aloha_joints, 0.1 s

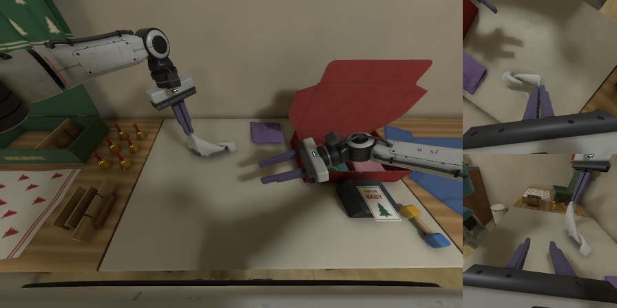R joints 81 62 -108 103 -26 41 -96, 422 -106 133, 1 88 -47, 100 -1 0, 51. L joints 97 25 -97 63 106 -87 -100, 569 153 181, -7 -14 -99, -68 73 -5, 4. Torso joints 346. Base. Head 0 50. Camera 147 0 550, 64 0 -77, 0 -100 0
[1.686, 0.443, -1.697, 1.108, 1.849, -1.520, -1.745, 0.03, 1.415, 1.087, -1.882, 1.791, -0.450, 0.723, -1.672, 0.40, 0.346, 0.000, 0.000, 0.000, -0.001, 0.872]

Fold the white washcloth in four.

[1.730, 0.458, -1.696, 1.145, 1.903, -1.555, -1.701, 0.00, 1.414, 1.086, -1.883, 1.792, -0.451, 0.722, -1.671, 0.40, 0.346, 0.000, 0.000, 0.000, -0.002, 0.870]
